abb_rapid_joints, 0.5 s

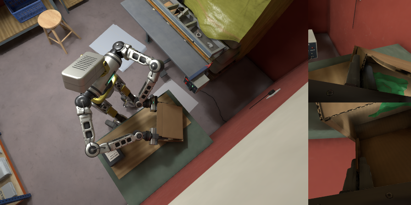R joints 75 50 -92 101 -165 27 74, 607 -143 963, 83 41 -39, -42 91 5, 2. L joints 100 0 -126 104 -140 108 142, 499 71 965, 84 46 -29, 49 -87 5, 2. Torso joints 407. Base. Camera 616 -339 2233, -15 29 -95, 88 47 0
T_ROB_R: MoveAbsJ [75.1,50.3,-92.5,101.2,-164.7,27.3,73.6], vmax, fine, tool0;
T_ROB_R: g_MoveTo 2.5;
T_ROB_L: MoveAbsJ [99.7,0.0,-126.2,104.1,-139.9,107.6,142.5], vmax, fine, tool0;
T_ROB_L: g_MoveTo 2.5;
Set_torso [407.3];
Set_base [0.0,0.0,0.0];

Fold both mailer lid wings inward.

T_ROB_R: MoveAbsJ [66.1,50.6,-82.5,101.7,-163.9,27.1,65.2], vmax, fine, tool0;
T_ROB_R: g_MoveTo 4.0;
T_ROB_L: MoveAbsJ [99.5,-1.4,-127.2,103.6,-140.4,108.1,141.9], vmax, fine, tool0;
T_ROB_L: g_MoveTo 4.0;
Set_torso [405.1];
